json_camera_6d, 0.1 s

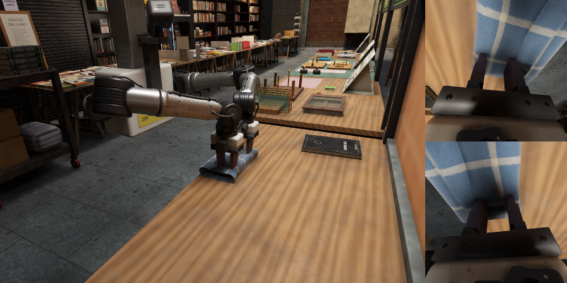R 50 70 902, 4 92 40, 88 16 -45, 34. L 115 24 1001, 3 92 40, -88 -16 45, 32. Camera 472, -3 -92 -40
{"right": {"position": [0.050, 0.070, 0.902], "rotation": [0.480, -0.369, 0.796, 0.877, 0.162, -0.453], "gripper": 0.034}, "left": {"position": [0.115, 0.024, 1.001], "rotation": [-0.474, 0.364, -0.802, -0.880, -0.161, 0.447], "gripper": 0.032}}

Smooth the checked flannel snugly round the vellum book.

{"right": {"position": [0.047, 0.072, 0.904], "rotation": [0.480, -0.362, 0.799, 0.877, 0.169, -0.450], "gripper": 0.038}, "left": {"position": [0.112, 0.025, 1.004], "rotation": [-0.475, 0.359, -0.804, -0.880, -0.167, 0.445], "gripper": 0.037}}
